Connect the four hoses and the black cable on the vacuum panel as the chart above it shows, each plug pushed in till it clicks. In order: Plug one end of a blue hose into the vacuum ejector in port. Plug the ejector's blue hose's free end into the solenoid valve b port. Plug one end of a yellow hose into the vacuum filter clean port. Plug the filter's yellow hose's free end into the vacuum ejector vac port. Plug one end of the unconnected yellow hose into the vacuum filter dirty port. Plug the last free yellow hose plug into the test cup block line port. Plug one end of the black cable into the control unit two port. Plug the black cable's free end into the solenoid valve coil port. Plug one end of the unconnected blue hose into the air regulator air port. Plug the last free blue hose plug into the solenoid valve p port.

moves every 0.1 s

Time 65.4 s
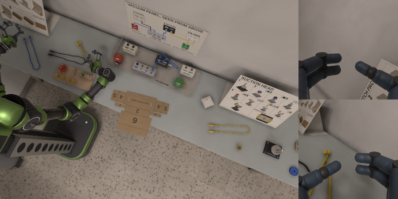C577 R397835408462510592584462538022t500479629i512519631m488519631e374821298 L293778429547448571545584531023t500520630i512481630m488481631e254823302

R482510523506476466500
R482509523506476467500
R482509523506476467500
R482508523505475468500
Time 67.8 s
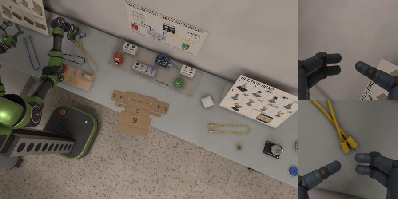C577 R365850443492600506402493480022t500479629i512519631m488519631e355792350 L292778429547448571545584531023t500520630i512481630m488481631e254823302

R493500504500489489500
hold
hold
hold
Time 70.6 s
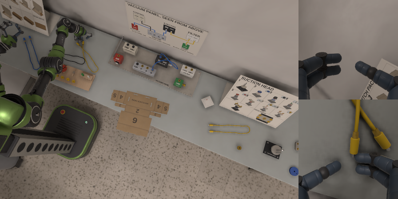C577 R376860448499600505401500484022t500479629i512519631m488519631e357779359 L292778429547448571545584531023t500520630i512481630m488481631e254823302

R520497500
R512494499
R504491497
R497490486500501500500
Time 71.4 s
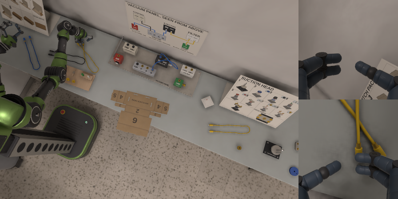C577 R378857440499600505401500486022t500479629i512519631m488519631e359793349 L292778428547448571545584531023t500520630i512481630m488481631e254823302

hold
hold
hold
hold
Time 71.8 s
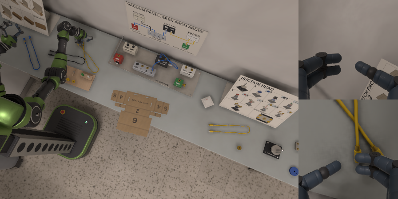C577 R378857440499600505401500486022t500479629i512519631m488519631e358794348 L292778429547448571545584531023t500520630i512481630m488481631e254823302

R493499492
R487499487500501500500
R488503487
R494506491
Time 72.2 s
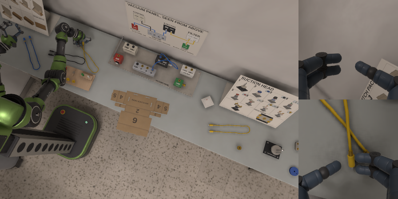C577 R375857437499600505401500486022t500479629i512519631m488519631e357797345 L292778429547448571545584531023t500520630i512481630m488481631e254823302

R502507496
R508505499
R512503501
R514503501
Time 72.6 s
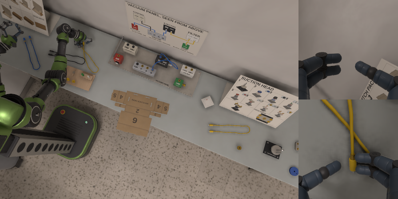C577 R377859437499600505401500487022t500479629i512519631m488519631e358797345 L292778429547448571545584531023t500520630i512481630m488481631e254823302

R512505500
R508507499t500504500i500496500m500496500
R504507498t500505500i500495500m500495500
R502506498t500505500i500495500m500495500
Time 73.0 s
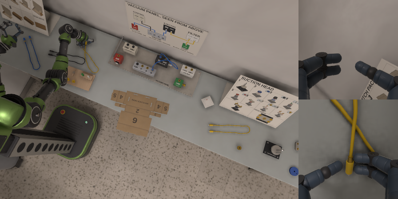C577 R380861437499600505401500487015t500483629i512516631m488516631e359796346 L292778429547448571545584531023t500520630i512481630m488481631e254823302

Rt500504500i500495500m500495500
Rt500504501i500495500m500495500
Rt500504501i500495500m500495500
Rt500499501i500499500m500499500
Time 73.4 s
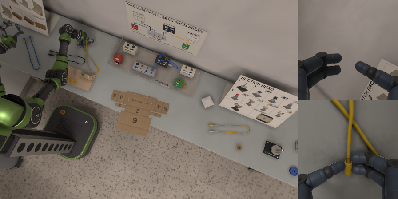C577 R380861437500600505401500487008t500487629i512512631m488512631e359796346 L292778428547448571545584531023t500520630i512481630m488481631e254823302

Rt500502498i500498498m500497498
Rt500506496i500495497m500495496
Rt500509495i500494497m500493496
Ri500493497
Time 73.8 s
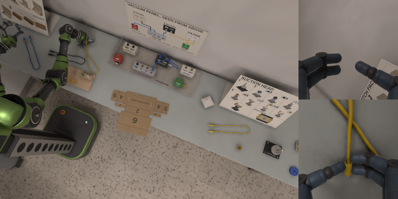C577 R380861437500600505401500487006t500488627i512511629m488511630e359796346 L292778429547448571545584531023t500520630i512481630m488481631e254823302

R499501498
R499495498
R500487498501500501500
R501474499503503506500
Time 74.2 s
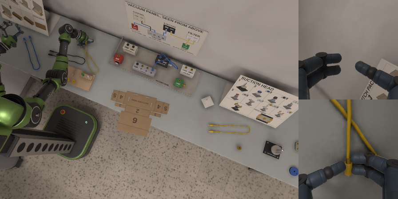C577 R379859437499600505401500487006t500488627i512511630m488511630e359796346 L292778429547448571545584531023t500520630i512481630m488481631e254823302

R502461500506507513500
R504446501509512522500
R505433501513514529500
R506424500515515533500
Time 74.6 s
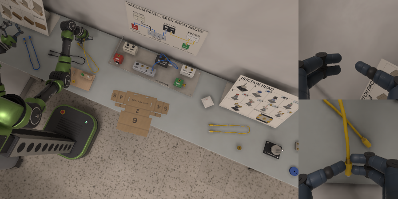C577 R380843438478596517403478498006t500488627i512511630m488511630e364798343 L292778429547448571545584531023t500520630i512481630m488481631e254823302

R506419498517514534500
R506417495517513535500
R505417493518512534500
R505417492518511534500
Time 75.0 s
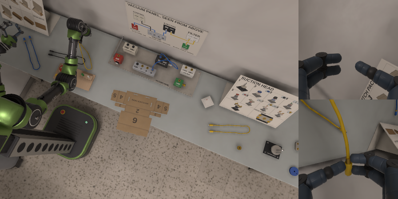C577 R381817438450577540417444504006t500488627i512511630m488511630e372799340 L292778429547448571545584531023t500520630i512481630m488481631e254823302

R505417491518510533500
R505417490518510533500
R504417488518509533500
R504418487518509532500
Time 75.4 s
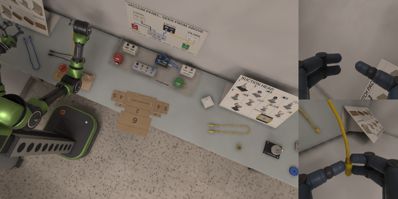C577 R382791435434546559442419498006t500488627i512511630m488511630e380800337 L292778429547448571545584531023t500520630i512481630m488481631e254823302

R503419486517508532500
R503419485516508532500
R503420484516507532500
R503420482515507532500
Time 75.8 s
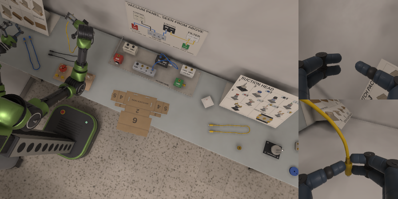C577 R383765432430512570471405486006t500488627i512511630m488511630e386800334 L292778429547448571545584531023t500520630i512481630m488481631e254823302

R503421480515506532500
R503421477514505533500
R504423474514504534500
R504425468513503534500
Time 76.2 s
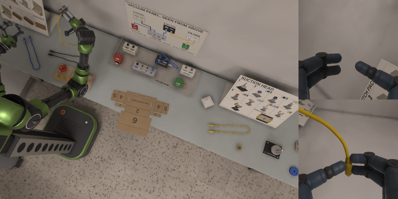C577 R384739425437477574503404473006t500488627i512511630m488511630e390801332 L292778429547448571545584531023t500520630i512481630m488481631e254823302

R505428462512502535500
R505431456512501535500
R506434452512500535500
R506436448512498535500
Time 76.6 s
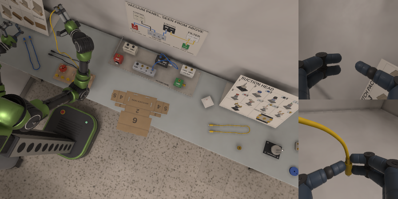C577 R386717411452447570537415461006t500488627i512511630m488511630e391803327 L292778429547448571545584531023t500520630i512481630m488481631e254823302

R506440448511497534500
R505450455509497529500
R504463465507497522500
R502477478505498514500
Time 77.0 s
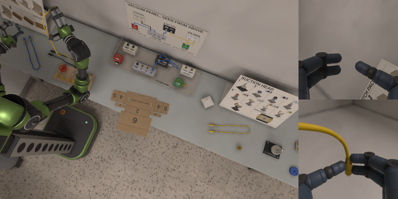C577 R388702398469429563561434456006t500488627i512511630m488511630e392805323 L292778428547448571545584531023t500520630i512481630m488481631e254823302

hold
hold
hold
hold
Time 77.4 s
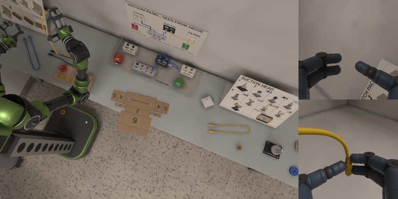C577 R389700396472427562564437455006t500488627i512511630m488511630e391806323 L292778429547448571545584531023t500520630i512481630m488481631e254823302

hold
hold
hold
R498499499
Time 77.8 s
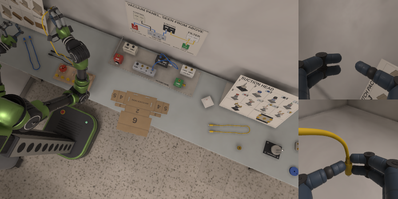C577 R389700396472427562564437455006t500488627i512511630m488511630e391806323 L292778429547448571545584531023t500520630i512481630m488481631e254823302

hold
hold
hold
R499500499
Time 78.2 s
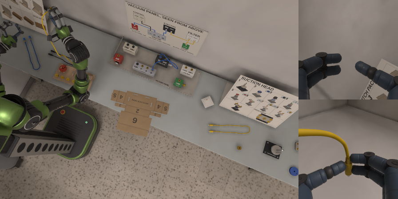C577 R388700396472427562564437455006t500488627i512511630m488511630e391806323 L292778429547448571545584531023t500520630i512481630m488481631e254823302

B500499500
B500495500
B500488500
B500480500
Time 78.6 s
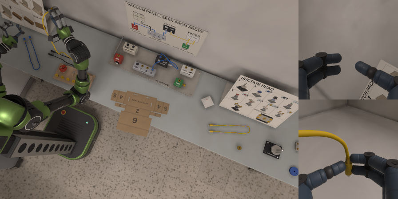C577 R390700396471427562563437455006t500488627i512511630m488511630e393806322 L294779428547448571545584531023t500520630i512481630m488481631e256823302

B500473500
B500467500
B500460499
B500454499
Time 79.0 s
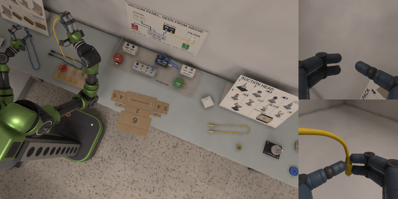C577 R405700389472427562563437455006t500488627i512511630m488511630e406806316 L309778422547448571545584531023t500520630i512481630m488481631e269823296

B500449500
B500444500
B500439499
B500436499
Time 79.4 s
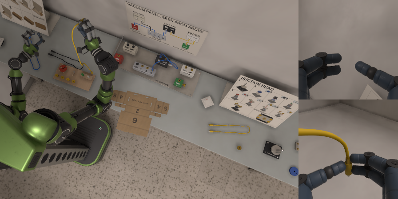C577 R428700380472427562563437455006t500488627i512511630m488511630e427806307 L332778412547448571545584531023t500520630i512481630m488481631e290823287

B500433500
B500431500
B500429499
B500429499
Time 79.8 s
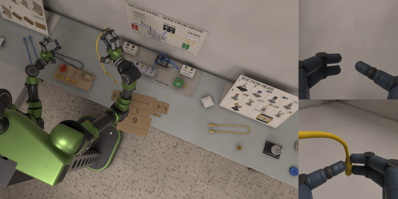C577 R456700368472427562563437454006t500488627i512511630m488511630e454806295 L360778400547448571545584531023t500520630i512481630m488481631e317823276

B500428499
B500429500
B500431500
B500433499
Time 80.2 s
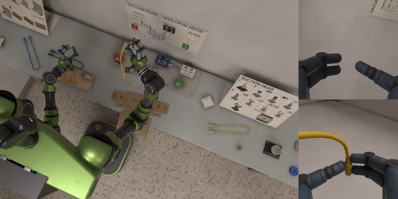C577 R484700356472427562563438454006t500488627i512511630m488511630e482806284 L388778389548448571545584531023t500520630i512481630m488481631e345823264

B500436499
B500440500
B500444500
B500449499
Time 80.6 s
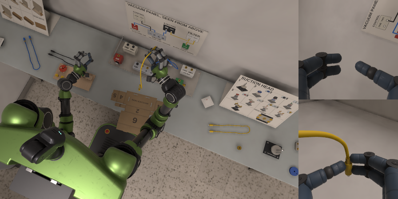C577 R507700346472427562563438454006t500488627i512511630m488511630e506806273 L411778379548448571545584531023t500520630i512481630m488481631e369823254

B500455499
B500461500
B500467500
B500473500
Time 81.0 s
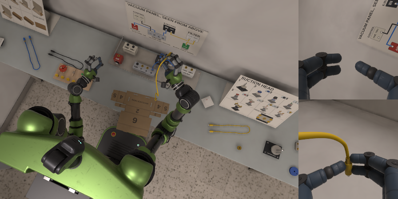C577 R522700339472427562563438454006t500488627i512511630m488511630e522806266 L426778372548448571545584531023t500520630i512481630m488481631e385823247

B500480500
B500488500
hold
hold
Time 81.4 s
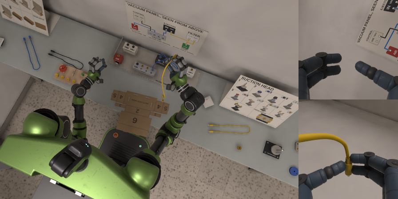C577 R526700337472427562563438454006t500488627i512511630m488511630e527806264 L430778371548448571545584531023t500520630i512481630m488481631e390823245

hold
hold
hold
hold
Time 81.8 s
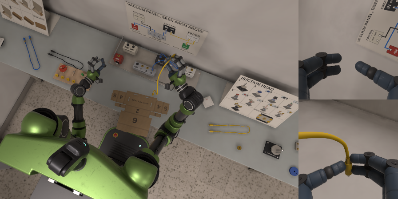C577 R525700338472427562563437454006t500488627i512511630m488511630e527806264 L429778371548448571545584531023t500520630i512481630m488481631e390823245

hold
R507510493498500502500
R516522487496500503500
R529537480493500506500
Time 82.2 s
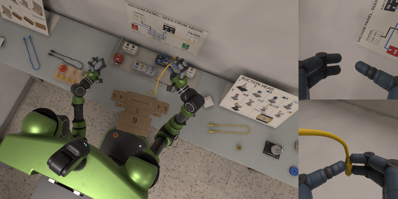C577 R528704336474428564564438456006t500488627i512511630m488511630e527808261 L429778371548448571545584530023t500520630i512481630m488481631e390823245

R538548474491500508500
R544555471490501510500
R544560470489501511500
R541563472489500512500
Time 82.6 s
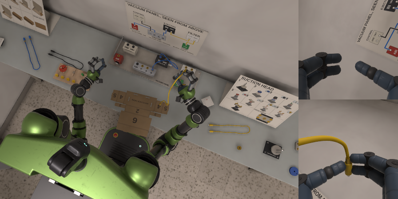C577 R542721327482433572571440462006t500488627i512511630m488511630e524815248 L430778371548448571545584531023t500520630i512481630m488481631e390823245

R537566477488500512500
R527570487488498513500
R517573499487497513500
R504573513486495513500
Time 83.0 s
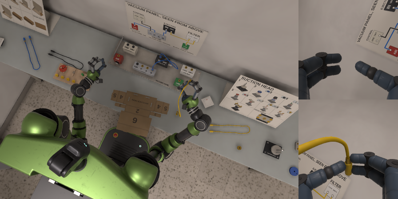C577 R551744324489441580579446471006t500488627i512511630m488511630e516820237 L430778371548448571545584531023t500520630i512481630m488481631e390823245

R493572524486495512500
R485570532486494511500
R481568537486494510500
R482567540486494510500
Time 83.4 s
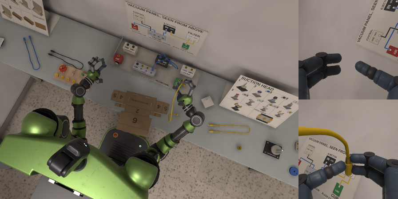C577 R547766334490452587587453484006t500488627i512511630m488511630e509822233 L430778371548448571545584531023t500520630i512481630m488481631e390823245

R485566542485494510500
R494566543485496510500
R503564544484498510500
R515562544484500511500
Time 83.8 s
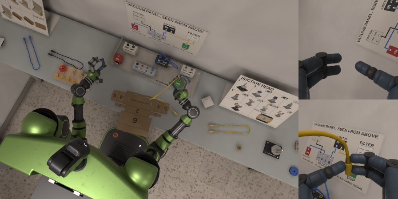C577 R546788349491465593592462495006t500488627i512511630m488511630e508822235 L430778371548448571545584530023t500520630i512481630m488481631e390823245

R525560543484501511500
R532558542483502511500
R536556542483503510500
R537555543483504510500
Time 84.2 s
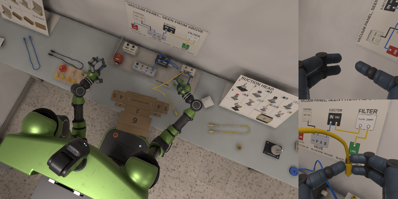C577 R556807363496481598596473499006t500488627i512511630m488511630e515819244 L430778371548448571545584530023t500520630i512481630m488481631e390823245

R535554545482505510500
R530554548481505511500
R524552549481505511500
R516544543483504509500
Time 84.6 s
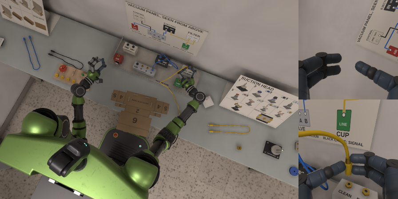C577 R566825378502500600599484498006t500488627i512511630m488511630e525811256 L430778371548448571545584530023t500520630i512481630m488481631e390823245

R510532533486503507500
R504519520491502504500
hold
hold
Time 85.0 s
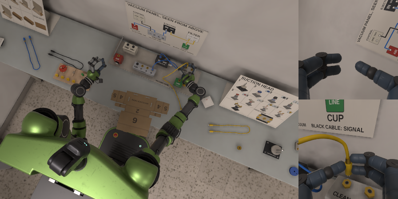C577 R568832385503510599599488498006t500488627i512511630m488511630e529805264 L430778371548448571545584531023t500520630i512481630m488481631e390823245

hold
hold
hold
hold
